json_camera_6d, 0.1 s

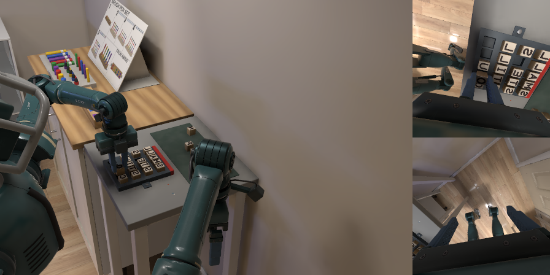R 7 208 883, -3 83 56, 14 56 -81, 110. L -259 86 1257, -3 83 56, 87 -25 42, 23. Base. Camera 837, 3 -83 -56
{"right": {"position": [0.007, 0.208, 0.883], "rotation": [0.989, -0.053, 0.139, 0.144, 0.561, -0.815], "gripper": 0.110}, "left": {"position": [-0.259, 0.086, 1.257], "rotation": [-0.487, -0.505, 0.713, 0.873, -0.249, 0.419], "gripper": 0.023}, "base": [0.000, 0.000, 0.000]}

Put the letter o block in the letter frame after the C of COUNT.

{"right": {"position": [0.007, 0.208, 0.883], "rotation": [0.989, -0.053, 0.139, 0.144, 0.561, -0.815], "gripper": 0.110}, "left": {"position": [-0.259, 0.087, 1.257], "rotation": [-0.486, -0.505, 0.713, 0.873, -0.249, 0.419], "gripper": 0.014}, "base": [0.000, 0.000, 0.000]}
